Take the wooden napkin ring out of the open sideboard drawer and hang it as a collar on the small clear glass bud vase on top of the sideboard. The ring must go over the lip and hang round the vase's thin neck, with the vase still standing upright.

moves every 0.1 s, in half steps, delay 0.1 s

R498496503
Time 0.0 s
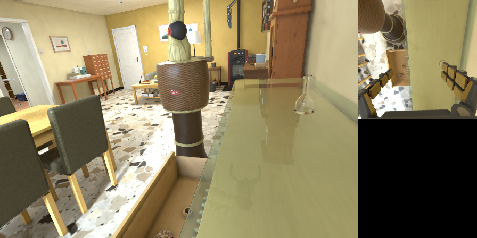C520 R575485477500600500595500468132e521374558

R498502503
R498514503e505522491
R498534503e507540492
R498548503e508552491
R498550503e508550491
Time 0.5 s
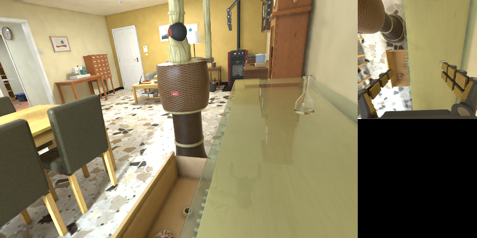C520 R575489477500600500595500468132e521378558

R498546503e507548492
R498540503e506548494
R498536503e504548493
R498530503e503546495
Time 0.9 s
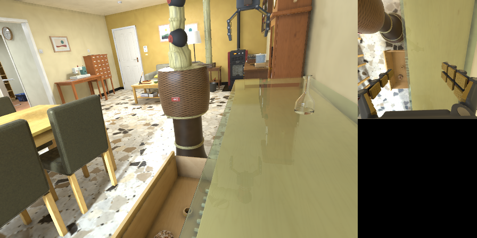C520 R575499477500600500595500468132e521387558

R498518503e503534495
hold
hold
hold
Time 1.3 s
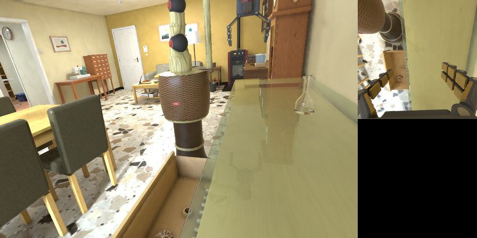C520 R575504477500600500595500468132e521393558

hold
R478506501500496500460
R455514502500490500460
R427526502500486500460
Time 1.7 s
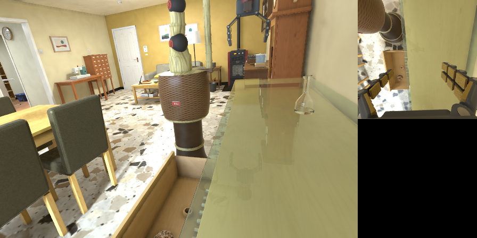C520 R574504477500600500595500469132e521393558

R412536500498482499500
R407550497500480500500
R410558492499478502460
R414566490499478502460
